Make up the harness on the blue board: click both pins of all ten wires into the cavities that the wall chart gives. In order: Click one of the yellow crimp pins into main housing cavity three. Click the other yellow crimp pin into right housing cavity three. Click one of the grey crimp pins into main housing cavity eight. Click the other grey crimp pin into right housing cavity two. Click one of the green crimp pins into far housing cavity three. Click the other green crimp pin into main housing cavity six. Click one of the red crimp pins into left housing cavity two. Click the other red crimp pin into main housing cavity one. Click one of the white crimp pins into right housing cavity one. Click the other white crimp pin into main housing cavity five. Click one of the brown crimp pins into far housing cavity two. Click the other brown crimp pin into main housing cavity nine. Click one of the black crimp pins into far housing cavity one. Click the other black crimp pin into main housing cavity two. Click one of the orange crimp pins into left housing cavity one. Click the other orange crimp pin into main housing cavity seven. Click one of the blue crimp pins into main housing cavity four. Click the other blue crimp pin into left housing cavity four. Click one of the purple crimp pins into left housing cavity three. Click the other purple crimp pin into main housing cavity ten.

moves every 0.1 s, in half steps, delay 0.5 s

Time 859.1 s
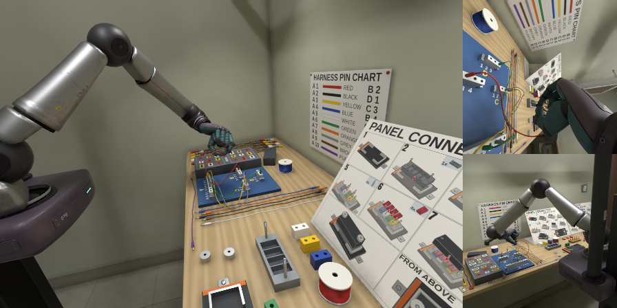C521 R484564421504574433593473475000t518537606i519553608m507545562r490543556l478542551e426473400

R469570528481470520500
R479580517487478515500e510550531
R485574511493488508500e511550528
R492558506
R495536503
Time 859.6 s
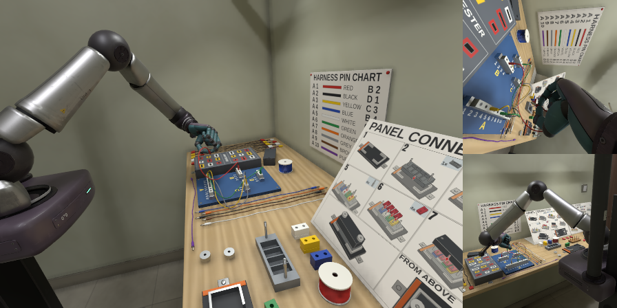C521 R473565433508563423599487500000t518537606i519553608m507545562r490543556l478542551e422476406

R496518500
hold
hold
hold
R497510499
